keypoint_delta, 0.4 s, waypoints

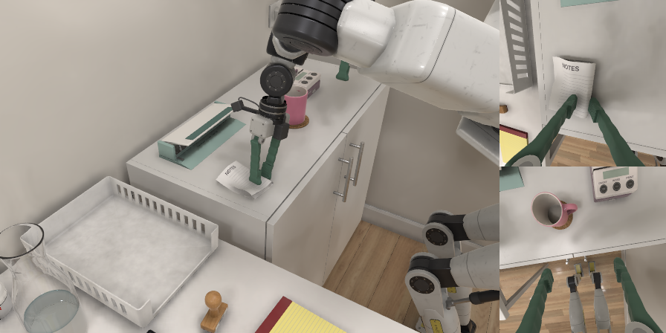R 285 486 1117, 0 100 0, 52 0 85, 124. L 28 648 832, -14 97 -17, 62 23 75, 24. Camera 1469, 0 60 80, 100 0 0

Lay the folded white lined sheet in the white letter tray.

R500500500 L498503496501497502519507523
